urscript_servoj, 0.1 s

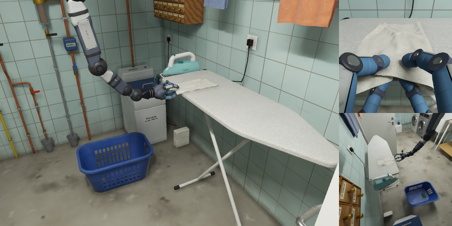R joints 11 2 49 -1 35 135, 473 -88 884, 98 -18 -7, -18 -69 -71, 24, tips 0 -21 146, 23 0 146, 0 19 147, -18 0 147. Torso joints 666. Base. Camera -406 -1170 1466, 54 70 -47, 79 -62 -2
servoj([0.1914, 0.0319, 0.8584, -0.0139, 0.6090, 2.3485])
rq_move(214)
set_thumb([0.000, -0.021, 0.146])
set_index([0.023, 0.000, 0.146])
set_middle([0.000, 0.019, 0.147])
set_ring([-0.018, 0.000, 0.147])
set_torso([0.666])
set_base([0.000, 0.000, 0.0000])

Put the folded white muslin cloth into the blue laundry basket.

servoj([0.1896, 0.0273, 0.8746, -0.0117, 0.5972, 2.3500])
rq_move(230)
set_thumb([0.000, -0.017, 0.147])
set_index([0.019, 0.000, 0.147])
set_middle([0.000, 0.013, 0.147])
set_ring([-0.012, 0.000, 0.147])
